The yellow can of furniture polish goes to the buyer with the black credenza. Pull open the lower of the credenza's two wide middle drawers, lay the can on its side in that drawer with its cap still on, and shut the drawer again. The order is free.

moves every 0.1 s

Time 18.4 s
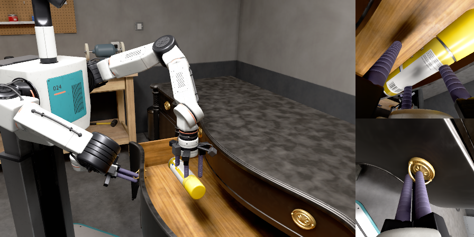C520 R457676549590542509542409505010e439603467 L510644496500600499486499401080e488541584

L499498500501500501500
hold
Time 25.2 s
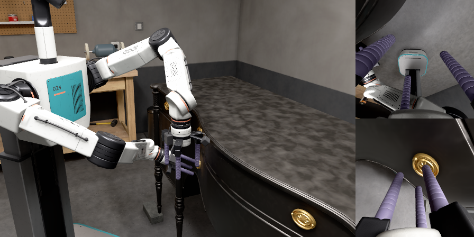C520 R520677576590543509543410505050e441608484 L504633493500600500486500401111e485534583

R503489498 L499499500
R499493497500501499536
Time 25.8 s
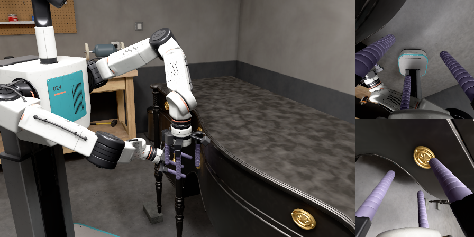C520 R509676574590543509543410504087e441607481 L504633493500600500486500401111e485534583

R464499496
R472498497
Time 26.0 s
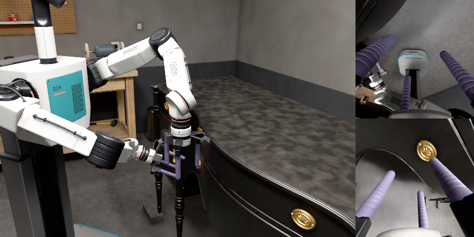C520 R502675573590543509542410504087e441606479 L504633493500600500486500401111e485534584

R485499499 L499499499
R495499500
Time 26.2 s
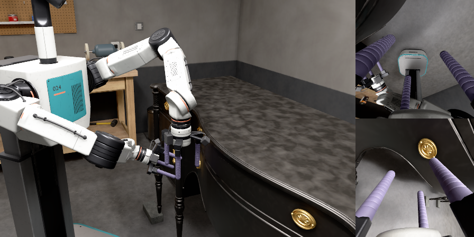C520 R500676573590543509542409504087e441606479 L504633493500600500486500401111e485534583

R499499500
hold
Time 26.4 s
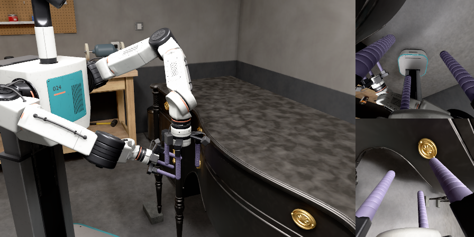C520 R500676573590543508542409504087e441606479 L504633493500600500486500401111e485534583

hold
hold
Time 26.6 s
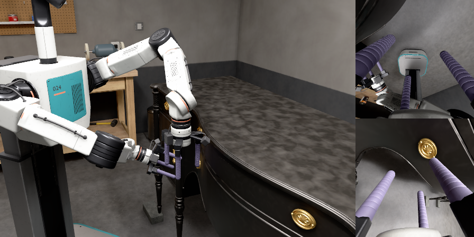C520 R500676573590543508542409504087e441606480 L504633493500600500486500401111e485534583

hold
hold
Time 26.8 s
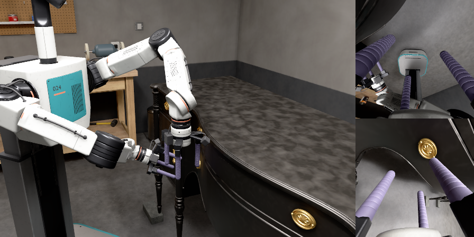C520 R500676573590542508542409504087e441606480 L504633493500600500486500401111e485534583

hold
hold
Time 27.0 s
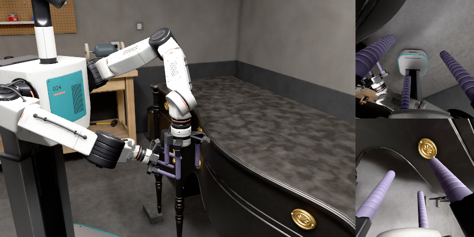C520 R500676573590542508542409504087e441606480 L504633493500600500486500401111e485534583

done
